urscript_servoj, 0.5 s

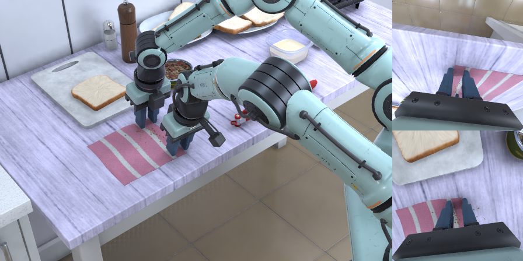R joints 17 39 9 77 -43 47 -120, 480 -348 16, 15 -17 -97, -74 -67 0, 24. L joints -42 63 2 72 -35 35 17, 391 -252 17, 25 -27 -93, 74 68 0, 24. Torso joints 268. Camera 208 815 921, 10 -78 -62, -99 -11 -3
servoj([0.2931, 0.6840, 0.1572, 1.3502, -0.7564, 0.8165, -2.0914]) # right
rq_move(190) # right
servoj([-0.7256, 1.0928, 0.0361, 1.2617, -0.6145, 0.6092, 0.2944]) # left
rq_move(190) # left
set_torso([0.268])

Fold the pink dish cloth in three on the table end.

servoj([0.2927, 0.6906, 0.1541, 1.3497, -0.7600, 0.8099, -2.0880]) # right
rq_move(218) # right
servoj([-0.7216, 1.1020, 0.0356, 1.2594, -0.6140, 0.6077, 0.2925]) # left
rq_move(255) # left
